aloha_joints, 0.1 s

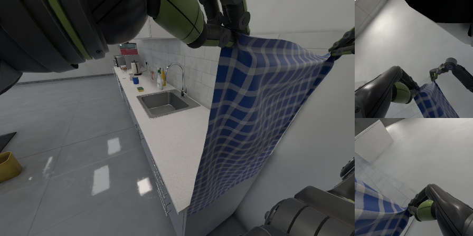R joints -24 78 111 122 53 -99 20, 214 -582 504, 61 -54 -58, 43 -39 81, 0, tips 19 43 124, 22 53 127, 6 44 124, -13 47 122, -27 49 109. L joints 132 25 -79 119 21 -13 115, 214 -177 531, 3 -88 -47, -1 47 -88, 0, tips 12 -44 123, 22 -50 126, 4 -50 127, -12 -47 122, -28 -49 110. Torso joints 445. Head -28 33. Camera 99 -45 525, 74 -39 -55, -47 -88 0
[2.311, 0.439, -1.387, 2.079, 0.370, -0.220, 2.000, 0.00, 0.012, -0.044, 0.123, 0.022, -0.050, 0.126, 0.004, -0.050, 0.127, -0.012, -0.047, 0.122, -0.028, -0.049, 0.110, -0.426, 1.369, 1.935, 2.138, 0.924, -1.726, 0.348, 0.00, 0.019, 0.043, 0.124, 0.022, 0.053, 0.127, 0.006, 0.044, 0.124, -0.013, 0.047, 0.122, -0.027, 0.049, 0.109, 0.445, -0.488, 0.577]

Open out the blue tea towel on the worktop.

[2.315, 0.440, -1.390, 2.076, 0.374, -0.212, 2.001, 0.00, 0.020, -0.078, 0.103, 0.018, -0.028, 0.114, 0.005, -0.037, 0.120, -0.012, -0.047, 0.122, -0.027, -0.049, 0.110, -0.427, 1.366, 1.933, 2.140, 0.923, -1.722, 0.347, 0.00, 0.020, 0.077, 0.104, 0.019, 0.028, 0.115, 0.005, 0.037, 0.119, -0.013, 0.047, 0.122, -0.028, 0.049, 0.109, 0.445, -0.488, 0.579]
